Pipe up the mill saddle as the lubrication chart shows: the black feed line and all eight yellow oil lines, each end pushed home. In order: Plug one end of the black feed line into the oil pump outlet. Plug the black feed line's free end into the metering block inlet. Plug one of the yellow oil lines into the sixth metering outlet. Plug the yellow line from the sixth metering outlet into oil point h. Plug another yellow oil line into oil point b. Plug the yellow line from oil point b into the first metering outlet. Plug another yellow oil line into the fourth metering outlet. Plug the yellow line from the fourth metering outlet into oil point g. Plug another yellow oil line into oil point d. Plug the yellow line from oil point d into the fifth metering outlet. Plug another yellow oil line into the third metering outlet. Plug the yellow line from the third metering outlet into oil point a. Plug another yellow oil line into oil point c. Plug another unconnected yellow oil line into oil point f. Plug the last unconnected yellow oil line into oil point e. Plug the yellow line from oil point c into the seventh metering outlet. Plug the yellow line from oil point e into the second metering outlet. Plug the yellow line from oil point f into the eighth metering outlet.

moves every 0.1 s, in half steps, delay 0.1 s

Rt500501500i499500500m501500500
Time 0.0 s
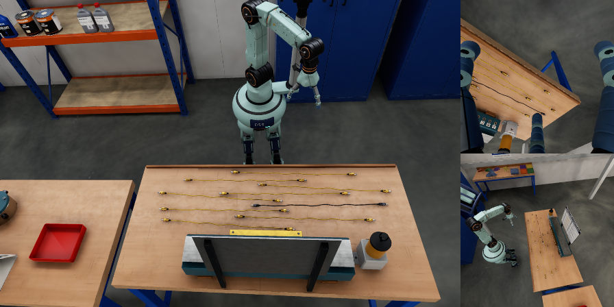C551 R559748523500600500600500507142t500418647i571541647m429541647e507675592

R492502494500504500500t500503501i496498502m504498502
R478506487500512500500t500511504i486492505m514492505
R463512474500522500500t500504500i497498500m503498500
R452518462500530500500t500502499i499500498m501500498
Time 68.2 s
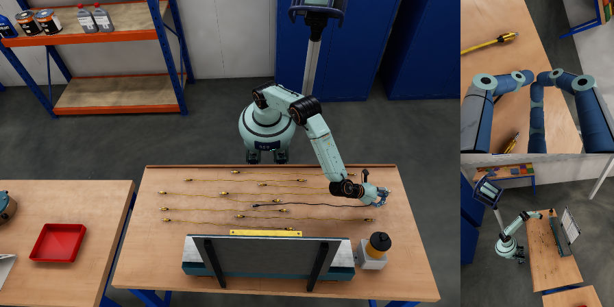C551 R635814424584553510537458417011t500484644i511506643m489506643e550726478

R499516498
R499518498
R499522498
R500522500
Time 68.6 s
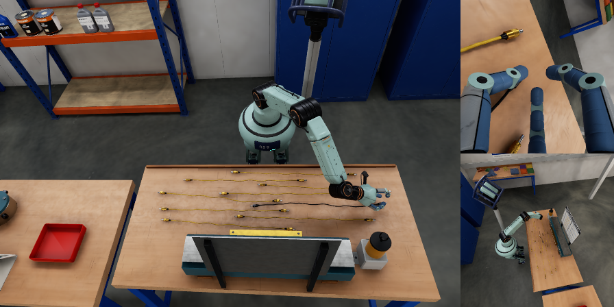C551 R635817424584553510537458417028t500478647i519511646m481511646e550729477

R500524500
R501524502
R501522502
R500516500
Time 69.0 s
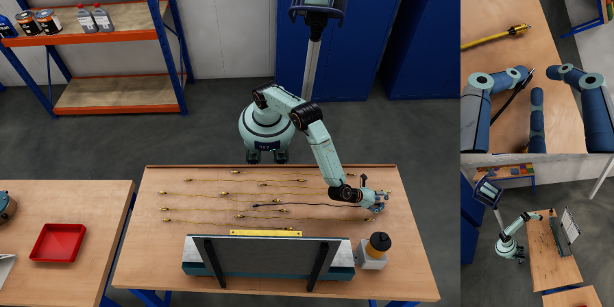C551 R635822424584553510537458417028t500478647i519511646m481511646e551732476

R498510501
R498506501
hold
hold
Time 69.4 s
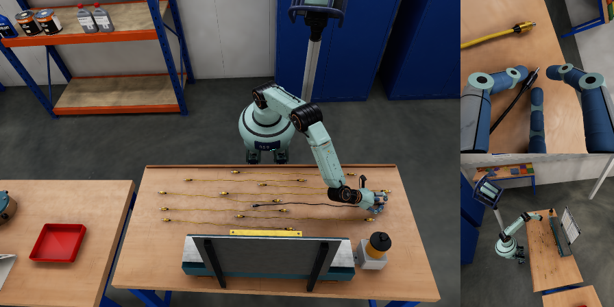C551 R635824424584553510537458417028t500478647i519511646m481511646e551733475

hold
R500506500
R497510499
R499510498
R499508498
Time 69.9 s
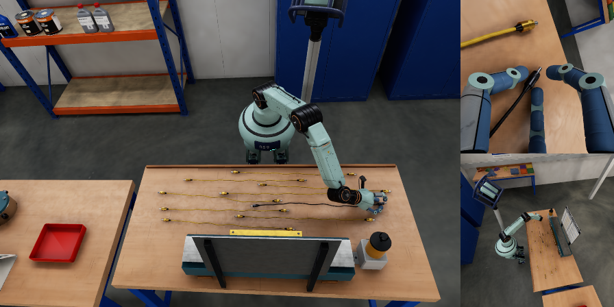C551 R634825424584553510537458417027t500479646i519511646m481511646e551734475

hold
Rt500503501i497498501m503498501
Rt500503501
Rt500503500i496498500m503497500
R502504499t500503501i495497500m504496500
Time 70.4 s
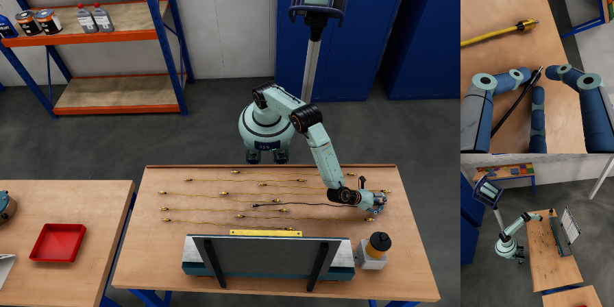C551 R634826424584553510537458417021t500483646i518510647m484511647e551735475

Rt500501500i497499499m502497499
Rt500504499i493496497m506495497
Rt500507496i490495494m509493494
Ri491495495m509494495
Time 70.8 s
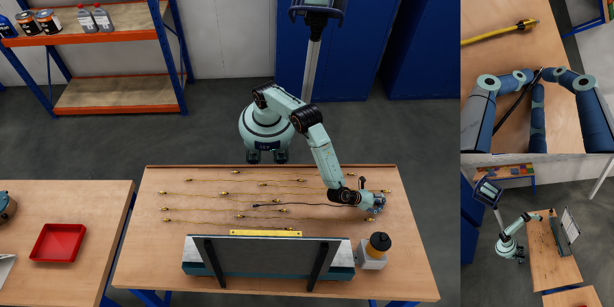C551 R634826424584553510537458417013t500486646i513507646m488508646e551735475

R500496500t500504498i497498498m505496497
R501490502t500501500i503502502m501496499
R499486503
R498484501t500502499
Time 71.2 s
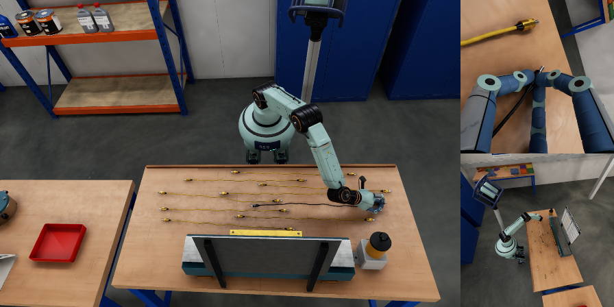C551 R635825424584553510537458417006t500487645i506503642m490509645e551734475

R498482501t500503499
R500484500
R500490500
hold
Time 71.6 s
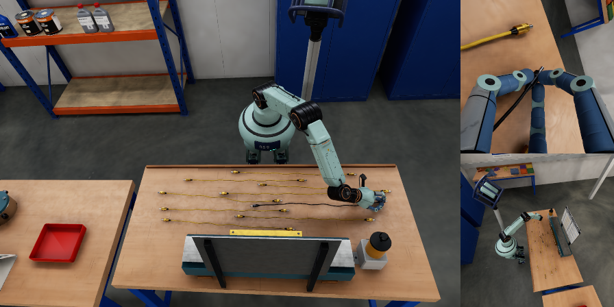C551 R634822424584553510537458417009t500486646i509505644m489508645e551731476

hold
hold
R497488497499506498500
R492476495499512498500
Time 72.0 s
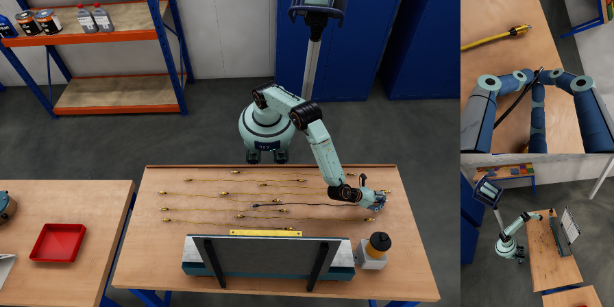C551 R634821424584553510537458417009t500486646i509505644m489508645e550731476

R485464495500518500500
R482458492501524502500
R481460490501526502500t500504498m501496499
R483470489500526500500
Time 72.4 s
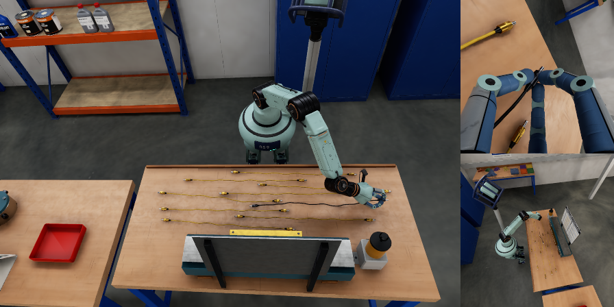C551 R631813422585553497523457413009t500486646i509505644m489508645e548722480

R486482486500526500500
R487494483500526500500
R486500484500526500500
R486502486500526500500
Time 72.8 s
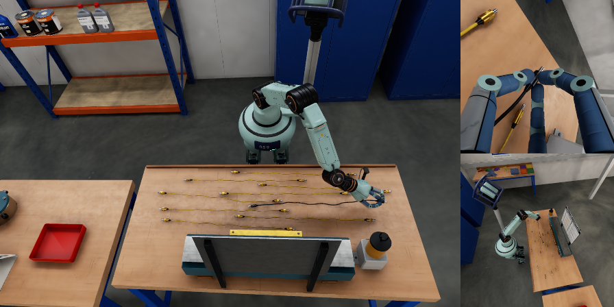C551 R628810418582553480506458410009t500487646i509505644m488508646e546715484

R487502488500528500500
R488502485500528500500
R486502486501526502500
R486502486501526502500
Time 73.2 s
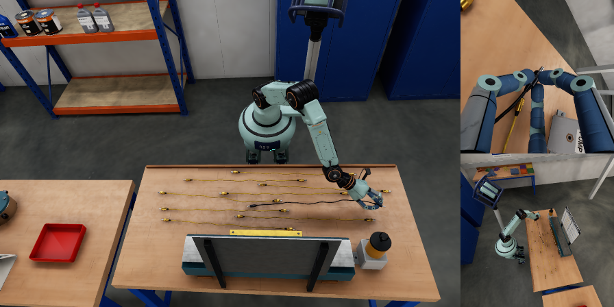C551 R625811415577553464487458410009t500487646i509505644m488508646e546712486

R486500486500526500500
R486498486500528500500
R486498484500528500500
R486502486500526500500i499499499m504496498
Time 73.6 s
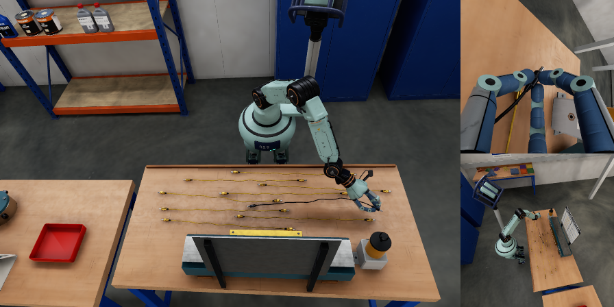C551 R621810411568553450470458414009t500487646i509505644m488508646e548710489

R488504485500526500500t500503499i500500501m503497499
R487502483500526500500
R486500484501528502500
R486498486501528502500i499499500m504497498
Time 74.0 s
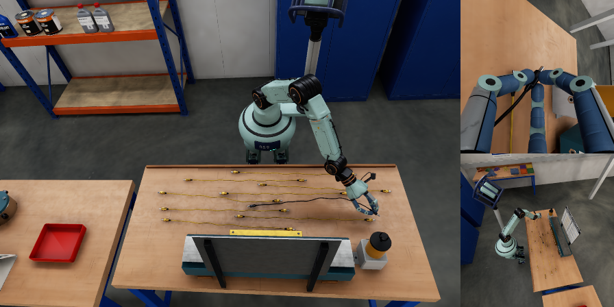C551 R618811407557554438454459422009t500487646i509505645m488508647e550710490

R486498486498526501500t500504498i498499498m505496497
R486498486498526501500t500505498i497498498m506495497
R487500488500528500500t500505497i497498498m506494496
R486500486500528500500t500504498i499499499m505495497
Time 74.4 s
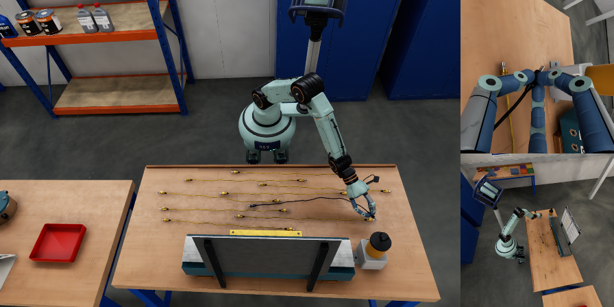C551 R615811404543554428440458432007t500488646i507504643m489508646e552709492

R486500486500528500500i501500500m504495497
R488500485500528500500t500502499i502502501m502496498
R486500484500526500500t500503499i501501501m503495498
R487500483500526500500i501501501m502496498
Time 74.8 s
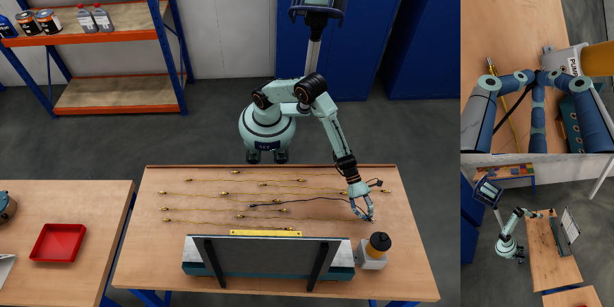C551 R611811401528554421427458446007t500487645i507504643m489508646e555711493

R487500483501528502500t500502499i502501501m502496499
R487502483501528502500t500503498i501500500m503496498
R492504479500528500500
R497506475500526500500t500503499
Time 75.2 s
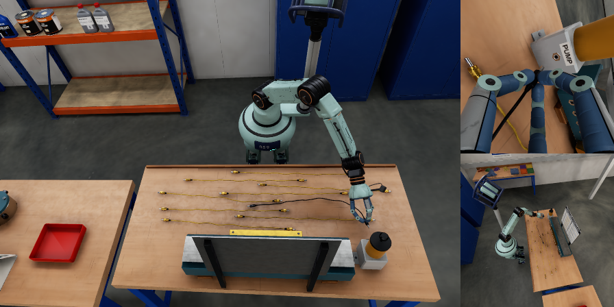C551 R608811397511554417418458462008t500487645i508505644m488508646e559713492

R501508474500522500500t500502499
R503508478500520500500
R503506484500514500500i500501501
R502504489500510500500
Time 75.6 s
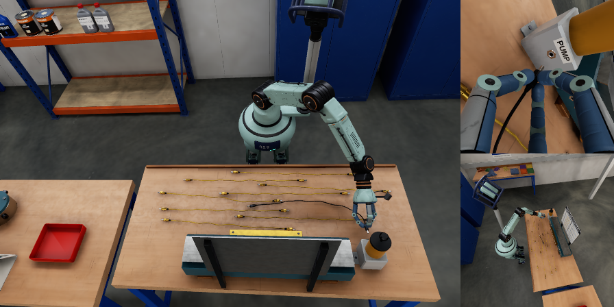C551 R608813391498555416413458475008t500487645i508504644m488508646e564720490

hold
hold
R498498501498500501500
hold
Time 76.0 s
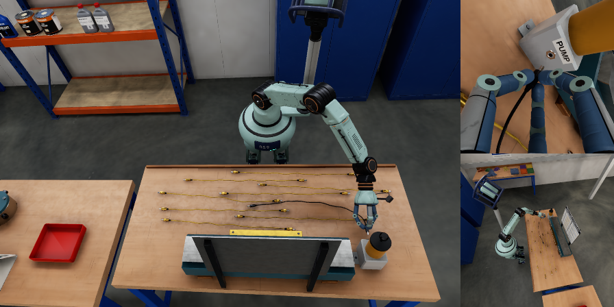C551 R608813390495555416412458478009t500487645i508505645m488508646e565722490

R500500500
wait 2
R499500496
R497500492
R498502488
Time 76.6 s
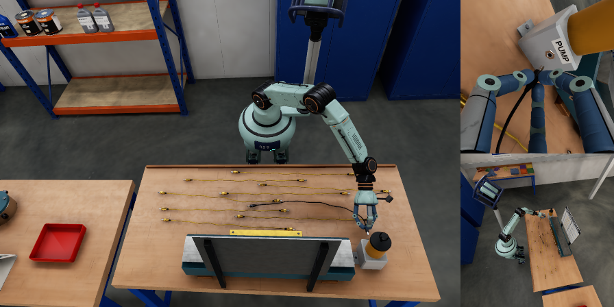C551 R608813390495554416412458478009t500487645i508505645m488508646e565722490

R499502485
R500502483500502500500
R498502482
R498504484
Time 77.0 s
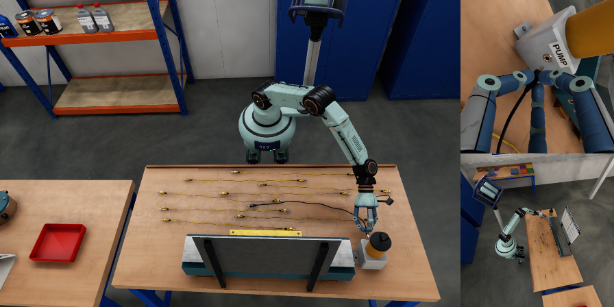C551 R607813387494554416412458479009t500487645i508505645m488508646e565724488

R498502488
R499500492
R501500496
hold
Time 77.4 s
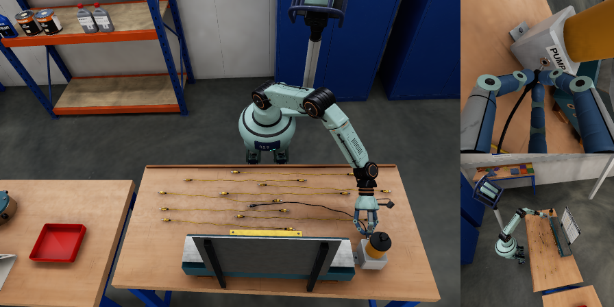C551 R607814384494554416412458479009t500487645i508505645m488508646e565726487

hold
hold
R504498499
R505496496
R503498497
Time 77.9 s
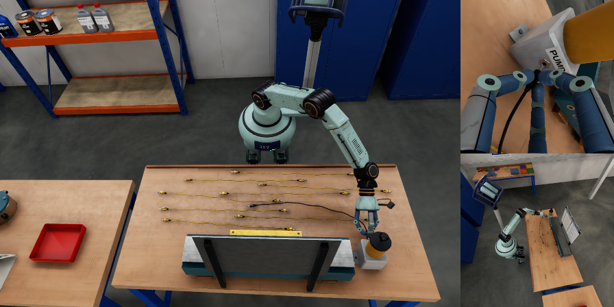C551 R608814384494554416412458479009t500487645i508505645m488508646e565726487

R501500496
R500500494
R500498494
R499498492
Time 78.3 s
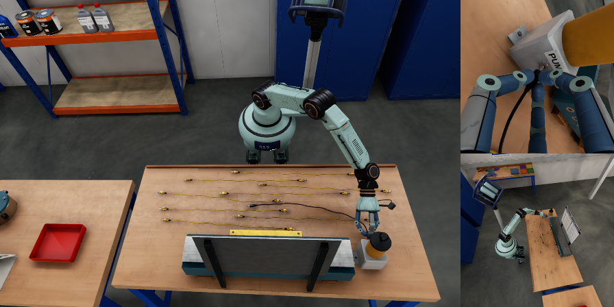C551 R608813383494554416412458479009t500487645i508505645m488508646e565727487

R499498492
R498500494
hold
Ri499499499m503499499
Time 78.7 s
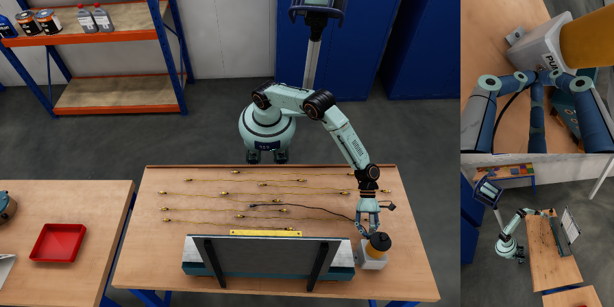C551 R607813381494554416412458479005t500489645i508505645m490505645e565727486

Rt500502500i498498499m503499499
Rt500498501i501500501m498502501
Rt500501500i498498499m502499499
Rt500497502i504502502m496502503
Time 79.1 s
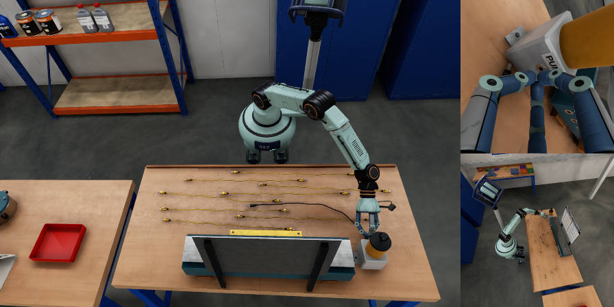C551 R607813381494554416412458479004t500489645i508505645m492505644e565727486

hold
hold
hold
R502504506t500495500i505503501m496503500
R502508512t500491500i508505501m492505500
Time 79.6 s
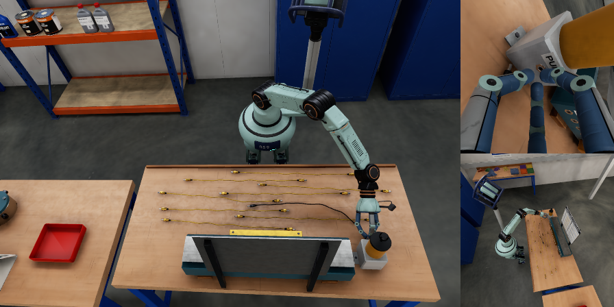C551 R607813381494554416412458479010t500487647i511506646m489506647e565727486

R501514515500496500500i507504500
R501520515500492500500
R502522506500482500500
R504522499500470500500
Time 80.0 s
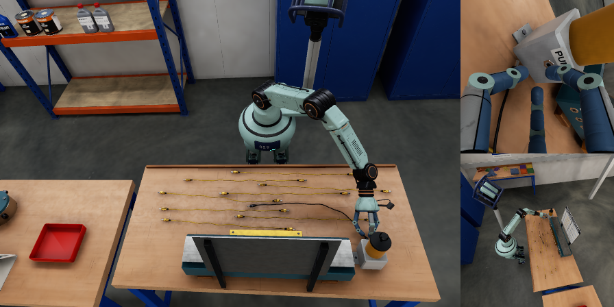C551 R608816384497554416412458476027t500478647i518510646m481511647e565727487

R502524495499466498500
R502526493499466498500
R502522495498470501500
R501518497498474501500
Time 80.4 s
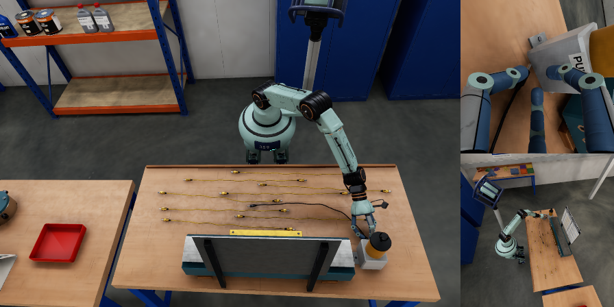C551 R609821383516554417420458457028t500478647i519511646m481511647e560727484

R501512497499480498500
R502508499500488500500
R500504500500494500500
hold
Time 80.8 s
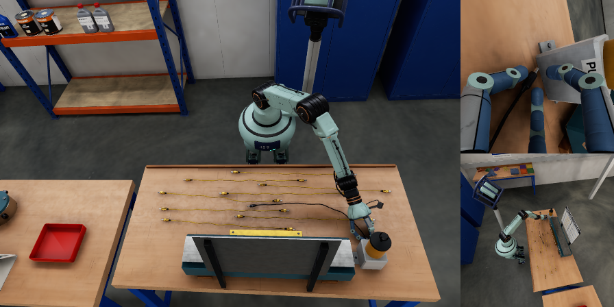C551 R610824383528553420427457446028t500478647i519511646m481511647e557727481

hold
hold
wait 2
R499506498
R497510499
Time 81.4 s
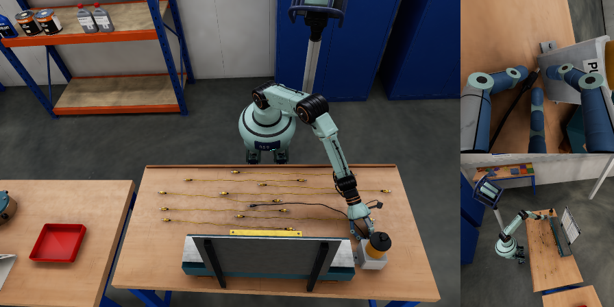C551 R610824383529553420428458446028t500478647i519511646m481511647e557727481

R498510501
R500508500
hold
hold
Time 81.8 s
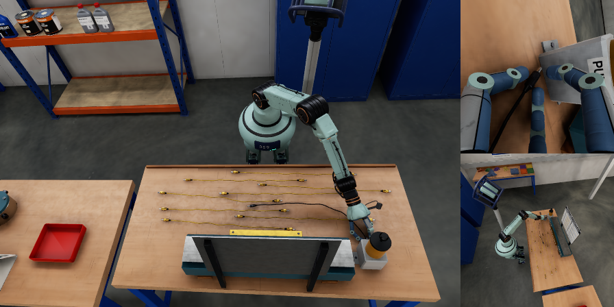C551 R610826383529553420427458446027t500479646i519511646m482512647e557729481

Rt500503501i496498500m504496500
hold
Rt500504501i496498500
Rt500504500i496498500m504497500
Ri496498500
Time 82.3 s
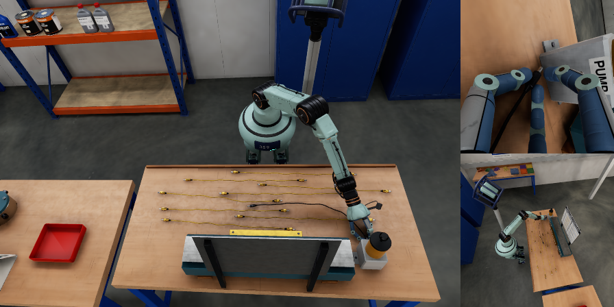C551 R610826383529553420428458446017t500484646i515509646m486509647e557729481

Rt500502499i497498499m503498499
Rt500505497i493496496m507495495
Rt500504498i496498497m505496496
R501496502i497498498m504496497
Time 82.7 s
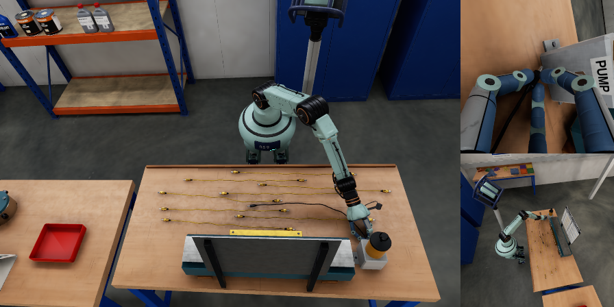C551 R610826383529553420428458446009t500487646i510505644m489508646e557729480

R501490502
R499486504t500504499m503495499
R500484506
R501482508
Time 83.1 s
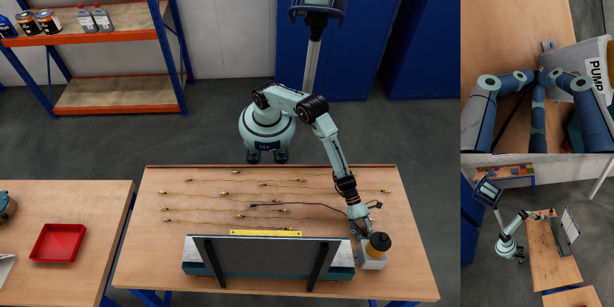C551 R610824384529553420428458446008t500487646i508505643m489508646e557727481

R499480509500504500500
R498478507500514500500
R499480504502522499500
R501484502503526501500t500505498i499500500m504494497
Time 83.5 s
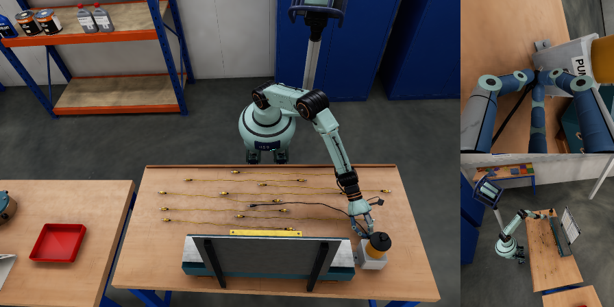C551 R609820385524553419424458451008t500487646i508504643m489508646e557724483

R497484499501526502500t500504498
R498484501500526500500
R498484501502526499500m503494497
R498486501503524501500
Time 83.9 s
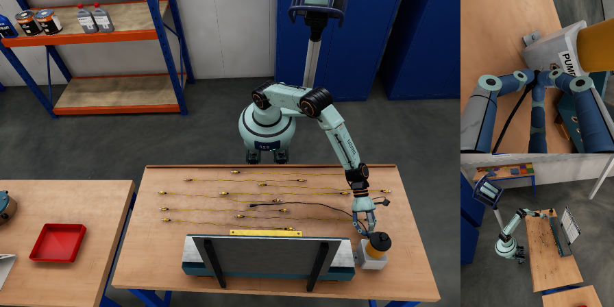C551 R609816385508554416416458466008t500487646i507504643m489508646e561724486

R497488499501520502500
R497490499500514500500
R500494500500510500500
hold
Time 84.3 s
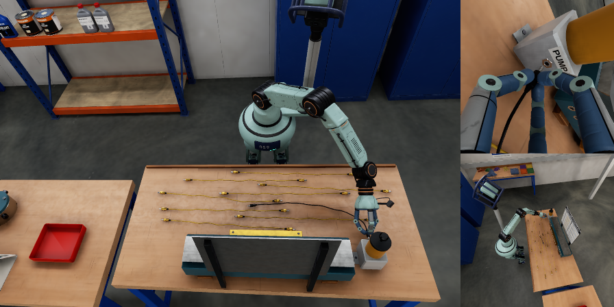C551 R608814385496555416412458477008t500487646i507504643m489508646e564725487

hold
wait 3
R499498498
hold
hold
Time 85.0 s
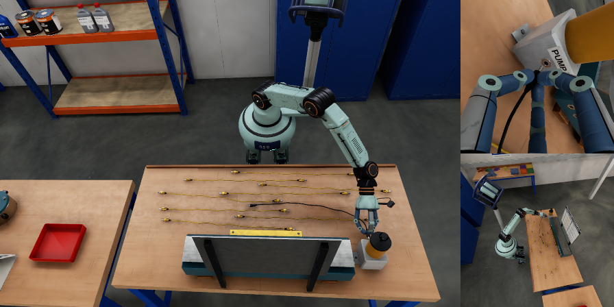C551 R608814385495555416412458478008t500487646i507504643m489508646e565725487

hold
R501498497500502500500
R500496494498504501500
R500498494
